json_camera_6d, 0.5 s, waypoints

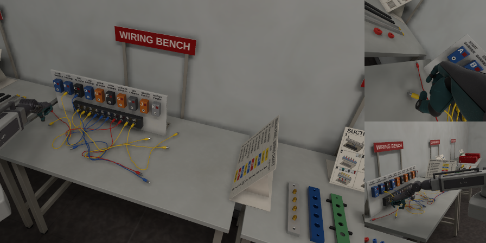R -803 -30 1618, 2 66 75, -11 -74 66, 10, tips 17 27 104, 17 68 105, 6 36 87, -8 32 78, -18 32 71. Base. Camera 1047, 6 -81 -58
{"arm": {"position": [-0.803, -0.030, 1.618], "rotation": [-0.993, 0.100, -0.059, -0.114, -0.743, 0.659], "gripper": 0.010, "thumb": [0.017, 0.027, 0.104], "index": [0.017, 0.068, 0.105], "middle": [0.006, 0.036, 0.087], "ring": [-0.008, 0.032, 0.078], "little": [-0.018, 0.032, 0.071]}, "base": [0.000, 0.000, 0.000]}

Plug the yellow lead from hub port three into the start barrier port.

{"arm": {"position": [-0.795, 0.024, 1.678], "rotation": [-0.987, 0.139, -0.082, -0.158, -0.749, 0.644], "gripper": 0.009, "thumb": [0.017, 0.027, 0.104], "index": [0.017, 0.069, 0.105], "middle": [0.006, 0.037, 0.087], "ring": [-0.008, 0.031, 0.078], "little": [-0.018, 0.033, 0.071]}, "base": [0.000, 0.000, 0.000]}
